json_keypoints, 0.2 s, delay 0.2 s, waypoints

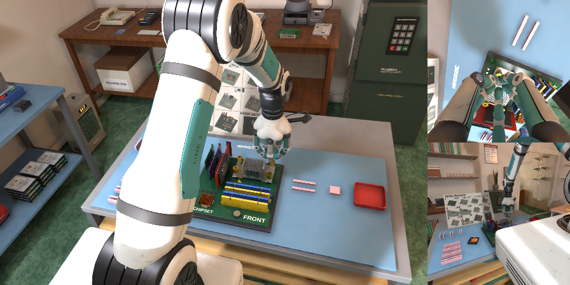R 606 -89 106, 0 0 -100, -85 53 0, 13, tips 0 -14 147, 14 -5 147, 8 12 147, -9 12 147, -14 -4 147. Base. Camera -115 -197 792, 70 28 -65, 29 -95 -10
{"arm": {"points": [606.4, -89.1, 226.5, 620.3, -97.5, 106.4, 592.2, -80.0, 106.5], "thumb": [0.0, -14.4, 146.5], "index": [13.8, -4.7, 146.5], "middle": [8.5, 11.7, 147.0], "ring": [-8.6, 12.1, 147.0], "little": [-13.7, -4.2, 146.6]}, "base": [0.0, 0.0, 0.000]}

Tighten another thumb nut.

{"arm": {"points": [605.5, -91.6, 220.1, 621.0, -98.2, 100.2, 591.0, -85.2, 100.1], "index": [14.0, -4.6, 146.5], "middle": [9.0, 11.2, 146.3], "ring": [-8.5, 11.3, 147.2], "little": [-13.8, -4.3, 146.6]}, "base": [0.5, -0.2, 0.000]}
